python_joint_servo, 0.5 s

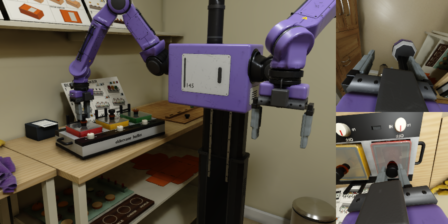R joints 156 18 -52 123 26 -34 -147, 269 -532 153, 0 0 -100, 100 -6 0, 32. L joints 168 35 2 114 -21 -70 36, 441 340 271, 0 0 -100, 0 -100 0, 94. Torso joints 845. Base. Camera 1078 453 472, -82 -53 -24, -55 84 1
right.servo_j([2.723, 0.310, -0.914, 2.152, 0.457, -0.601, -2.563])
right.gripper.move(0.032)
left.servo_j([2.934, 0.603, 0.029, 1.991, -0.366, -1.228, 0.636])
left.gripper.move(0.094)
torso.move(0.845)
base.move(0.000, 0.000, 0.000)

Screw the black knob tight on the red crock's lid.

right.servo_j([2.569, 0.200, -0.952, 2.152, 0.839, -0.694, -1.803])
right.gripper.move(0.001)
left.servo_j([2.936, 0.603, 0.028, 1.992, -0.366, -1.228, 0.636])
base.move(0.000, 0.000, 0.001)
